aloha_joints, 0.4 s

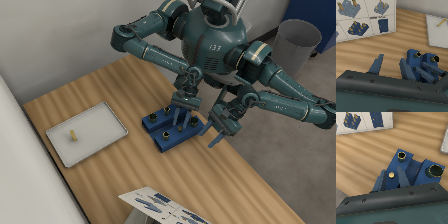R joints 106 1 -98 114 60 -82 -81, 394 110 95, 63 21 -75, 33 -94 1, 30. L joints 105 79 -82 135 81 -70 -141, 427 248 173, 64 -23 -74, -34 -94 0, 46. Torso joints 254. Base. Camera 959 443 1099, -47 -33 -82, -62 78 4
[1.825, 1.386, -1.438, 2.353, 1.422, -1.218, -2.453, 0.42, 1.857, 0.021, -1.703, 1.995, 1.053, -1.423, -1.407, 0.27, 0.254, 0.000, 0.000, 0.000]

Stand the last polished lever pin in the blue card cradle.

[1.825, 1.387, -1.438, 2.353, 1.422, -1.217, -2.453, 0.42, 1.858, 0.236, -1.680, 1.963, 1.161, -1.365, -1.599, 0.27, 0.254, 0.000, 0.000, 0.000]
